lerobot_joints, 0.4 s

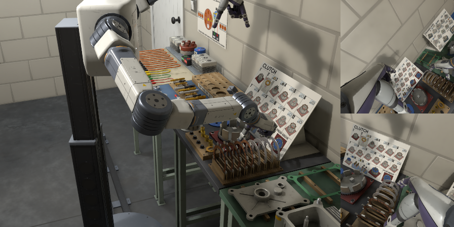R joints 47 59 -64 95 81 -38 11, 564 -235 1038, -9 33 -94, 93 36 4, 96, tips 15 -12 123, 23 106 124, 6 106 125, -10 40 66, -21 39 60. L joints 116 12 -84 101 80 -96 89, 483 -58 1393, 0 0 -100, -100 0 0, 72, tips 15 12 123, 16 -105 124, 6 -44 74, -10 -40 66, -22 -39 60. Torso joints 899. Base. Camera 291 -1412 1746, -2 89 -46, 100 1 -2
{"right_j1.pos": 46.7, "right_j2.pos": 58.6, "right_j3.pos": -63.8, "right_j4.pos": 94.7, "right_j5.pos": 81.1, "right_j6.pos": -37.8, "right_j7.pos": 10.7, "right_grip.pos": 100, "right_thumb_x.pos": 15.1, "right_thumb_y.pos": -12.3, "right_thumb_z.pos": 123.0, "right_index_x.pos": 23.2, "right_index_y.pos": 105.6, "right_index_z.pos": 124.3, "right_middle_x.pos": 5.9, "right_middle_y.pos": 106.2, "right_middle_z.pos": 125.3, "right_ring_x.pos": -10.2, "right_ring_y.pos": 39.8, "right_ring_z.pos": 65.9, "right_little_x.pos": -21.1, "right_little_y.pos": 38.7, "right_little_z.pos": 60.1, "left_j1.pos": 116.0, "left_j2.pos": 11.9, "left_j3.pos": -84.2, "left_j4.pos": 101.3, "left_j5.pos": 80.1, "left_j6.pos": -95.5, "left_j7.pos": 88.5, "left_grip.pos": 75, "left_thumb_x.pos": 15.1, "left_thumb_y.pos": 12.3, "left_thumb_z.pos": 123.0, "left_index_x.pos": 15.6, "left_index_y.pos": -105.5, "left_index_z.pos": 123.8, "left_middle_x.pos": 6.4, "left_middle_y.pos": -43.7, "left_middle_z.pos": 74.3, "left_ring_x.pos": -10.0, "left_ring_y.pos": -39.8, "left_ring_z.pos": 66.1, "left_little_x.pos": -21.5, "left_little_y.pos": -39.0, "left_little_z.pos": 60.2, "t1.pos": 898.9, "forward.pos": 0.0, "left.pos": 0.0, "turn_left.pos": 0.0}

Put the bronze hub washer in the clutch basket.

{"right_j1.pos": 47.8, "right_j2.pos": 58.6, "right_j3.pos": -64.8, "right_j4.pos": 94.1, "right_j5.pos": 83.0, "right_j6.pos": -39.2, "right_j7.pos": 12.4, "right_grip.pos": 100, "right_thumb_x.pos": 14.9, "right_thumb_y.pos": -11.9, "right_thumb_z.pos": 123.1, "right_index_x.pos": 23.3, "right_index_y.pos": 105.6, "right_index_z.pos": 124.3, "right_middle_x.pos": 5.9, "right_middle_y.pos": 106.2, "right_middle_z.pos": 125.3, "right_ring_x.pos": -10.3, "right_ring_y.pos": 39.9, "right_ring_z.pos": 65.8, "right_little_x.pos": -20.7, "right_little_y.pos": 38.7, "right_little_z.pos": 60.0, "left_j1.pos": 116.1, "left_j2.pos": 11.9, "left_j3.pos": -84.2, "left_j4.pos": 101.3, "left_j5.pos": 80.2, "left_j6.pos": -95.5, "left_j7.pos": 88.5, "left_grip.pos": 75, "left_thumb_x.pos": 15.0, "left_thumb_y.pos": 12.0, "left_thumb_z.pos": 123.1, "left_index_x.pos": 15.5, "left_index_y.pos": -105.6, "left_index_z.pos": 124.0, "left_middle_x.pos": 6.7, "left_middle_y.pos": -43.3, "left_middle_z.pos": 73.9, "left_ring_x.pos": -10.0, "left_ring_y.pos": -39.8, "left_ring_z.pos": 66.3, "left_little_x.pos": -21.3, "left_little_y.pos": -39.1, "left_little_z.pos": 60.1, "t1.pos": 898.6, "forward.pos": 0.0, "left.pos": 0.0, "turn_left.pos": 0.0}
